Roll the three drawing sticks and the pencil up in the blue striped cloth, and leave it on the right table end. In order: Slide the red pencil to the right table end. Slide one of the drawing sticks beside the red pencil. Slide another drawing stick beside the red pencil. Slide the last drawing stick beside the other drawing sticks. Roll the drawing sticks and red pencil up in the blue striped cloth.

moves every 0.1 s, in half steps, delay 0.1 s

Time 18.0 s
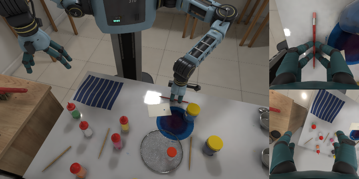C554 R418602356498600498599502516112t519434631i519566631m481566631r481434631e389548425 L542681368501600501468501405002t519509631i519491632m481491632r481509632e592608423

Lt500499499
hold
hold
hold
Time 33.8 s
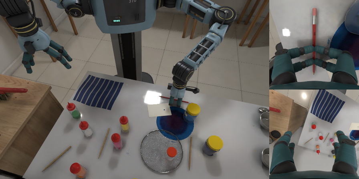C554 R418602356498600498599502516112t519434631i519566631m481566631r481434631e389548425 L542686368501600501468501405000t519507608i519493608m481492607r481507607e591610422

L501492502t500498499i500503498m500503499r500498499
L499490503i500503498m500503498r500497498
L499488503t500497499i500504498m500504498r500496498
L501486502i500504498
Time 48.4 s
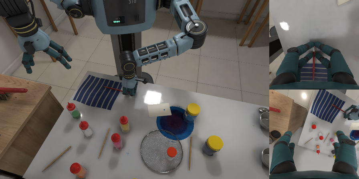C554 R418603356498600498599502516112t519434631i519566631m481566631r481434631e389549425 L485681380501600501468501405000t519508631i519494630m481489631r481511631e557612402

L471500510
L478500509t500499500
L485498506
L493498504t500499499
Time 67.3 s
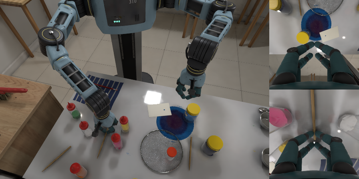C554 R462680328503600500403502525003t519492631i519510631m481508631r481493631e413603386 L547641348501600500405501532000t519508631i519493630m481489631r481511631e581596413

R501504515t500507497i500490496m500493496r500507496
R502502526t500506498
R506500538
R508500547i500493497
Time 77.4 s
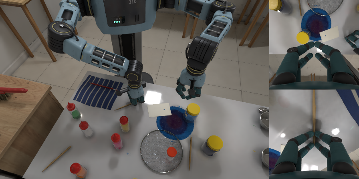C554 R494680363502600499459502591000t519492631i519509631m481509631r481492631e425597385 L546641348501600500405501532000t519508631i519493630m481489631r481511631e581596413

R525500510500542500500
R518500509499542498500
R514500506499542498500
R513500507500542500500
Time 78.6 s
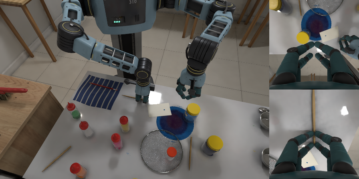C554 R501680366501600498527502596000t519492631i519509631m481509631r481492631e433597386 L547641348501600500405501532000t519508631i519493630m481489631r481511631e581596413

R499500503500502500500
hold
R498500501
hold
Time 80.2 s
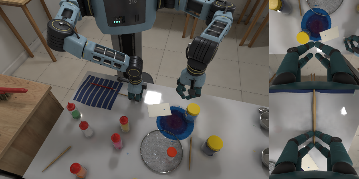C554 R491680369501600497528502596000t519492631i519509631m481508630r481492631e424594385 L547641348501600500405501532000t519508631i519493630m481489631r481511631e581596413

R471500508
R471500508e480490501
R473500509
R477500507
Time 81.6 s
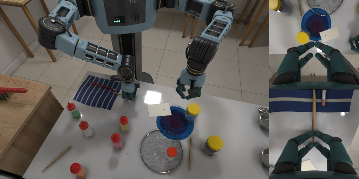C554 R484680371501600498528502596000t519492631i519508631m481508631r481492631e418592386 L547641348501600500405501532000t519508631i519493630m481489631r481511631e581596413

R468500512i500499500
R464502514500498500500
R462502513
R461500511
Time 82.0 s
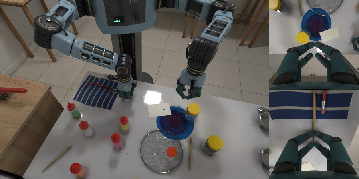C554 R480680372501600497528502596000t519492631i519508631m481508631r481492631e414591386 L547641348501600500405501532000t519508631i519493630m481489631r481511631e581596413

R461498511500498500500
R462498513
R462500513
R464500514
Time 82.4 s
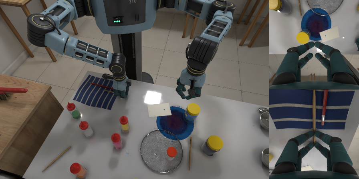C554 R474680374501600497527502596000t519492631i519508631m481508631r481492631e407590388 L547641347501600500405501532000t519508631i519493630m481489631r481511631e581596413

R465500511
R470500511
R476500510
hold
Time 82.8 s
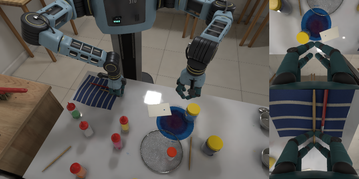C554 R468680376501600497527502596000t519492631i519508631m481508631r481492631e402590389 L546641348501600500405501532000t519508631i519493630m481489631r481511631e581596413

hold
hold
hold
R496498502
R495498503
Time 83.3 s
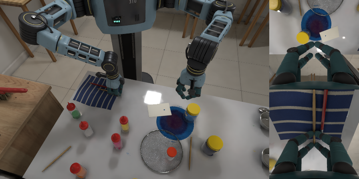C554 R466680377501600497527502596000t519492631i519508631m481508631r481492631e401589390 L546641347501600500405501532000t519508631i519493630m481489631r481511631e581596413

R489498505
R485498506
R479498506t500501500
R475498508
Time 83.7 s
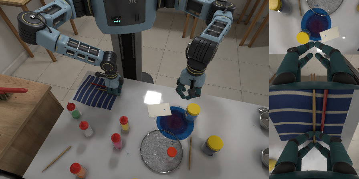C554 R465679377501600497527502596000t519492631i519508631m481508631r481492631e399589390 L546641347501600500405501532000t519508631i519493630m481489631r481511631e581596413

R470498511
R467500510
R465500511t500501500
R465500511
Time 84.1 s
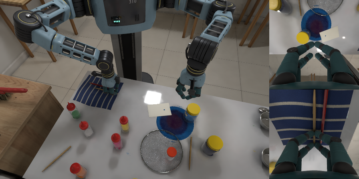C554 R460679379501600497527502596000t519493631i519508631m481508631r481492631e395589392 L546641347501600500405501532000t519508631i519493630m481489631r481511631e581596413

R471500513i500498500m500499500
R478500509i500498499r500502499e487494509
R486500507
Rt500501499m500498499
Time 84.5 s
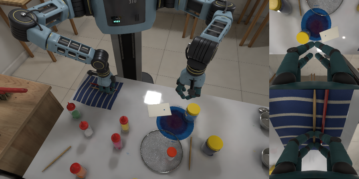C554 R455679380501600497527502596000t519493631i519508631m481507631r481493631e390589395 L546641348501600500405501532000t519508631i519493630m481489631r481511631e581596413

Ri500499500
Rr500501500
Rt500501500
Rm500499500
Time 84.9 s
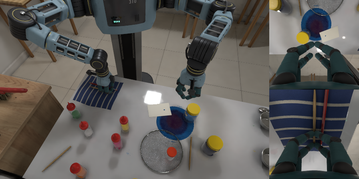C554 R455679381501600497527502596000t519494630i519507630m481507630r481493630e390588395 L546641347501600500405501532000t519508631i519493630m481489631r481511631e581596413

R501494502t500500501m500501500 L500500504498496501500
R498484501t500496500i500503500m500504500r500497500 L502500508498488501500
R497470499500498500500t500492501i500507501m500507501r500493501 L505500513500476500500
R495456498500496500500t500492501i500508501m500507501r500492501 L507500519500466500500
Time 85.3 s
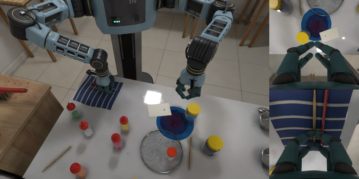C554 R454679380501600497527502596000t519493631i519507631m481508630r481493630e390587395 L546641348501600499405501530000t519508631i519493630m481489631r481511631e582596413

R493448495500492500500t500494500i500506500 L508500525500458500500
R490444494501488502500 L509500527500454500500
R490444489500484500500m500502500 L510500529500452500500
R488444486500482500500 L510500529500452500500
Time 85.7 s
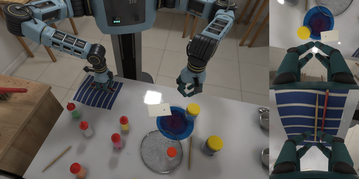C554 R453671380501600497523502597013t519485631i519514631m481514631r481486631e387585398 L547641351501600499400501508000t519508631i519493630m481489631r481511631e585597415

R487444484500482500500 L509500527500452500500
R486444482500482500500 L511500526502452499500
R487444484501482502500 L511500526502452499500
R487444484501480502500 L512500528502452499500e515494517
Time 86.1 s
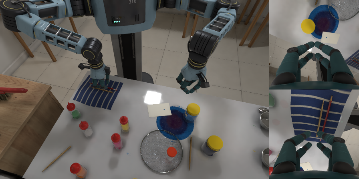C554 R452661377502600498513502599014t519485631i519515631m481515631r481485631e383582401 L549641356501600499402501480000t519508631i519493630m481489631r481511631e588597418

R486444487500480500500e491480513 L509500527500452500500
R486446487500482500500 L509500527500452500500
R486448485498482501500 L508500525500452500500
R486452480498482501500 L510500524500452500500
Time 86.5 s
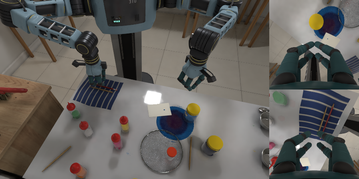C554 R449651373502600498501502600014t519485631i519515631m481515631r481485631e381579404 L550641361501600500413501450000t519508631i519493630m481489631r481511631e592596423

R484458477500480500500 L510500524500452500500
R484464472500478500500 L510500524500452500500
R481474472500478500500 L508500525501452502500
R478482471500476500500 L509500527501452502500
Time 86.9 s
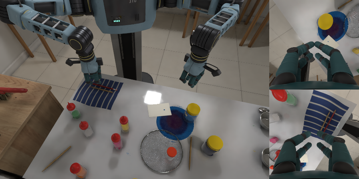C554 R447645370502600498490502599014t519485631i519515631m481515631r481485631e380578406 L551642364501600500428501431000t519508631i519493630m481489631r481511631e594596425

R476490467498476501500 L509500527500452500500
R476494465498474501500 L509500527502452499500
R475496464498474501500 L508502525502452499500
R475496464500474500500 L508502525500452500500
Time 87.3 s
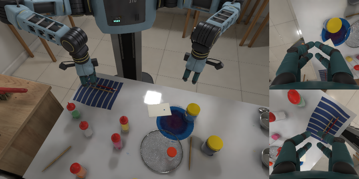C554 R444642364502600498476502597014t519485631i519515631m481515631r481485631e379579406 L552642368501600500450501413000t519508631i519493630m481489631r481511631e597597428

R472496463500474500500 L508502525500452500500
R474494462498476501500 L508502525500452500500
R474494462498476501500 L508502525501452502500
R475496464498476501500 L511500526501452502500
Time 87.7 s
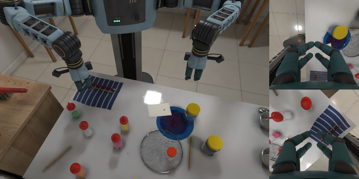C554 R440642357503600499462502592014t519485631i519515631m481515631r481485631e379580406 L553642371501600500477501403000t519508631i519493630m481489631r481511631e599597432

R475498464500474500500 L511500526500452500500
R476498463500474500500 L509500527502452499500
R476498463498474501500 L509500527502454499500
R476498463498474501500 L508500525500452500500
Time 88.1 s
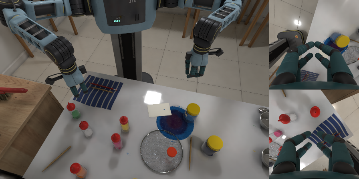C554 R435641350503600500447502585014t519485631i519515631m481515631r481485631e379581405 L555643375500600501508501400000t519508631i519493630m481489631r481511631e602597436

R476498463498474501500 L508500525500452500500
R476498463498476501500 L509502527500452500500
R476496463498476501500 L509502527500452500500
R477496464498476501500 L511502526500452500500
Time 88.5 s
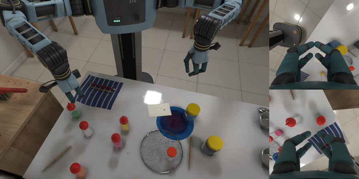C554 R432641344503600500436502577014t519485631i519515631m481515631r481485631e380582403 L556643378500600501532501405000t519508631i519493630m481489631r481511631e603598439

R477496464500474500500 L509502527500452500500
R476496465500474500500 L511502526503452501500
R475496464498474501500 L509502527503452501500
R475496464497474499500 L511502526500452500500
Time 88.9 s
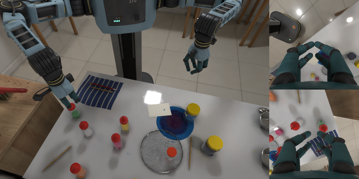C554 R428641338503600500426502567014t519485631i519515631m481515631r481485631e382583402 L558643382500600501557501418000t519508631i519493630m481489631r481511631e605598443

R475496464497474499500 L508502525500454500500
R473496464498476501500 L510502524500452500500
R475496464498476501500 L508502525500452500500
R475498464500476500500 L511502526500452500500
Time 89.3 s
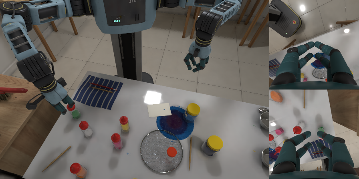C554 R424640332503600500416502555014t519485631i519515631m481515631r481485631e384584400 L559644385500600501578501437000t519508631i519493630m481489631r481511631e606599447

R478498466500476500500 L508502525500456500500
R481498472498480501500 L508500520501464502500
R486498482498486501500 L505500513503476501500
R491498491
